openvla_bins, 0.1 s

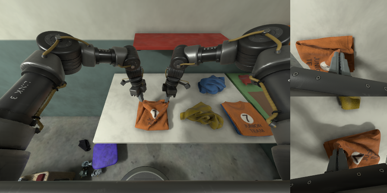R 135 22 656, -9 74 67, -2 67 -74, 3. L -23 18 660, 17 73 66, 42 -66 62, 3. Base. Head 0 49. Camera 1392, 0 -66 -75

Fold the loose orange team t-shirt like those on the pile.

128 129 134 125 128 129 0 128 129 132 125 117 122 0 128 128 128 128 128
